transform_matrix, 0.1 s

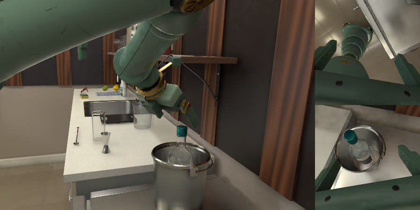R 522 -352 331, 68 -18 -71, -26 -97 0, 110. L 404 -80 490, 0 0 -100, 0 -100 0, 110. Camera -58 -593 502, 87 44 -21, 46 -89 2
right matrix: 0.683 -0.257 0.684 0.522 -0.184 -0.966 -0.179 -0.352 0.707 -0.003 -0.707 0.331; gripper: 0.110
left matrix: 1.000 0.000 -0.001 0.404 0.000 -1.000 -0.001 -0.080 -0.001 0.001 -1.000 0.490; gripper: 0.110

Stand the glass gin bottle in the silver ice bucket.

right matrix: 0.684 -0.260 0.681 0.518 -0.186 -0.966 -0.182 -0.358 0.705 -0.002 -0.709 0.336
left matrix: 1.000 0.000 0.000 0.404 0.000 -1.000 0.000 -0.080 0.000 0.000 -1.000 0.490
